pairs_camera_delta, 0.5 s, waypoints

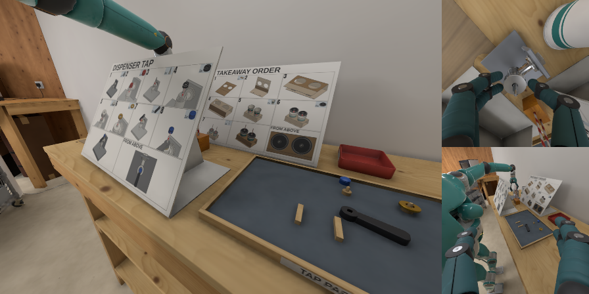R 335 -54 -157, -55 -3 83, 82 -18 54, 126, tips 0 -75 146, 12 74 147, -12 74 147. L -204 -142 606, 2 94 35, 97 -10 23, 41, tips 0 30 145, 12 -29 146, -12 -28 146. Base. Head 48 22. Camera 1061, 0 -93 -37

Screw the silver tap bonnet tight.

R: position x=+0 y=+0 z=+0 | L: position x=-1 y=+1 z=+1 rotation rx=-0.8 ry=-58.8 rz=-21.8 grip=+1 thumb thumb_x=+0 thumb_y=+0 thumb_z=+0 index index_x=+0 index_y=+0 index_z=+0 middle middle_x=+0 middle_y=+0 middle_z=+0 | base forward=+0 left=+0 turn_left=+0.0
